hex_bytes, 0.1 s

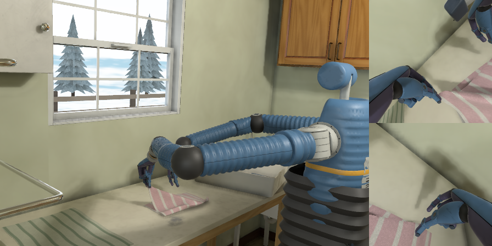R -18 642 1868, 13 97 -18, -51 22 83, 27, tips 16 12 144, 15 73 142, 6 34 79, -9 32 71. L -148 586 1672, 4 100 -4, 74 -5 -68, 0, tips 16 -33 144, 15 -49 141, 6 -38 67, -9 -35 57. Camera 703, 1 16 99, 100 -5 0

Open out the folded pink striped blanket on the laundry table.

7F27F681B7AE82C8B4C35800800800800800800800800800800800800801800800808805801FFF800800800800800800800800800800800800
